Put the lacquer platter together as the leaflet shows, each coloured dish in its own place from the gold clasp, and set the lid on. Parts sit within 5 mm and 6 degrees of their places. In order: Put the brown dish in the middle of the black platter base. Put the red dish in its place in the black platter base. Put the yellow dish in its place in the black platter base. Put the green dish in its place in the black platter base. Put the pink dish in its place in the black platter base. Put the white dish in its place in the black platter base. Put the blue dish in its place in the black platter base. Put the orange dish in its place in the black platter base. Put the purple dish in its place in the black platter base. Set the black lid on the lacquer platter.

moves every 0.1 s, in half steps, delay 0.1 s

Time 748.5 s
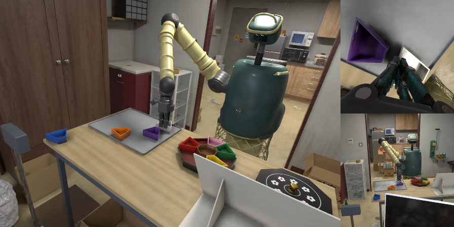C524 R505631501500600500538500592002e502497594

R503422492500504500500
R510438479502510500500
R518464450502522500500
R527486424500534500500
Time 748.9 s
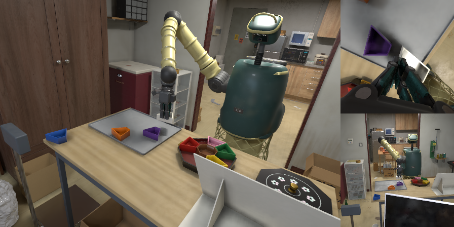C524 R506616499500600500541500591002e507492599

R537498403500542500500e534476391
R542500392500548500500e539480381
R543500386498552500500
R543500384498554500500
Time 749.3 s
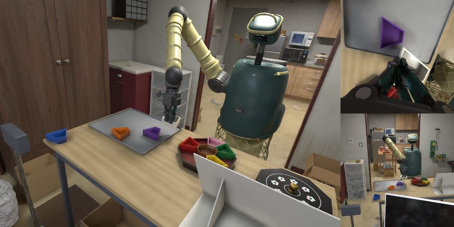C524 R513614480500600501567499575002e514487577

R545500386498552500500
R545500386498552500500
R542500392498550500500
R535500405498544500500
